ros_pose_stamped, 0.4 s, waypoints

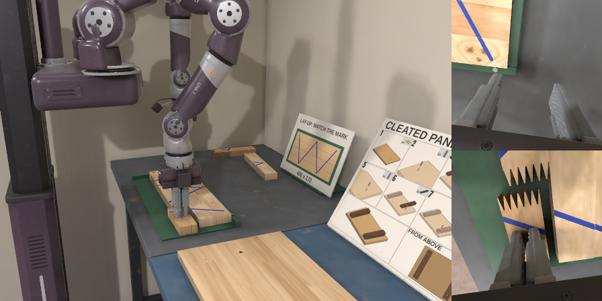R 195 -250 39, 0 0 -100, 100 0 0, 8. L 316 138 101, 0 0 -100, 6 100 0, 58. Base. Camera -55 -1182 477, 36 89 -28, 93 -37 0
right_pose: {position: {x: 0.1954, y: -0.2505, z: 0.0389}, orientation: {x: -0.708, y: -0.706, z: 0.000, w: 0.002}}
right_gripper: {position: 0.0082}
left_pose: {position: {x: 0.3162, y: 0.1384, z: 0.1011}, orientation: {x: 0.031, y: 1.000, z: 0.000, w: 0.000}}
left_gripper: {position: 0.0579}
base: {forward: 0.0000, left: 0.0000, turn_left: 0.000}

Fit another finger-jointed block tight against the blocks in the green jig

right_pose: {position: {x: 0.2115, y: -0.2471, z: 0.0363}, orientation: {x: -0.708, y: -0.706, z: -0.001, w: 0.002}}
right_gripper: {position: 0.0091}
left_pose: {position: {x: 0.3168, y: 0.1383, z: 0.1011}, orientation: {x: 0.031, y: 1.000, z: -0.001, w: -0.001}}
base: {forward: -0.0001, left: 0.0000, turn_left: 0.000}
